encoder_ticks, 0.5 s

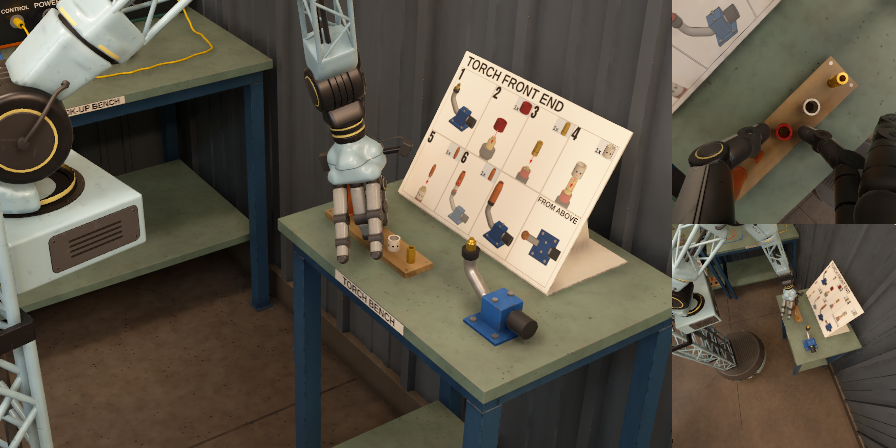R joints 21 46 21 118 -79 29 -145, 664 -94 897, 16 -24 -96, -84 -55 0, 35, tips 0 -30 176, 30 122 159, 0 28 178, -30 122 159. Torso joints 618. Base. Camera -516 -1256 1880, 59 63 -51, 74 -68 1
2282,2576,2291,3391,1148,2374,394,35,0,-30,176,30,122,159,0,28,178,-30,122,159,618,0,0,2048

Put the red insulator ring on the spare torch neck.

2281,2576,2290,3392,1147,2374,395,24,0,-24,176,30,125,157,0,21,178,-30,125,157,617,0,0,2048
